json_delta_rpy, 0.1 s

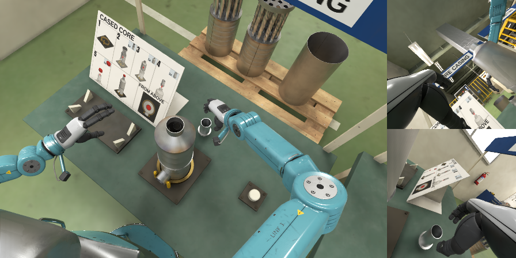R 590 -219 152, 10 11 -99, 81 57 15, 58, tips 15 10 125, 21 83 125, 4 83 125. L 452 105 250, 69 -53 -49, -35 35 -87, 96, tips 15 12 123, 21 -106 124, 4 -106 126. Base. Camera 150 -188 956, 43 3 -90, 19 -98 6

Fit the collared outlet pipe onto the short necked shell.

{"right": {"position": {"x": 2.5, "y": 4.3, "z": -4.4}, "rotation": {"roll": -1.7, "pitch": 1.5, "yaw": 0.8}}}
